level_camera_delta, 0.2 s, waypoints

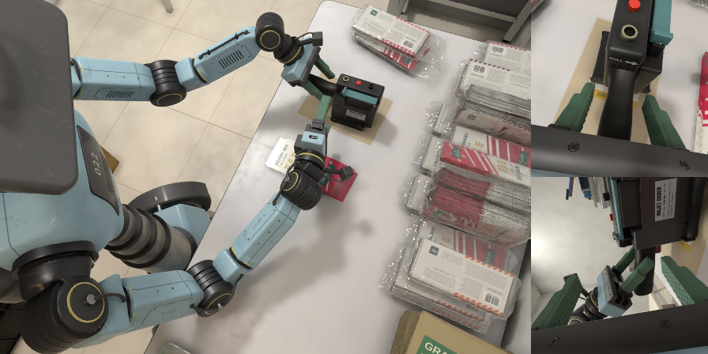R 57 861 469, 31 16 94, 2 98 -18, 95. L 63 920 590, 63 73 -26, -40 1 -91, 58. Camera 999, -9 93 35, 99 10 0

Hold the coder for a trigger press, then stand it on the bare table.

R496526538497504509500 L500500500
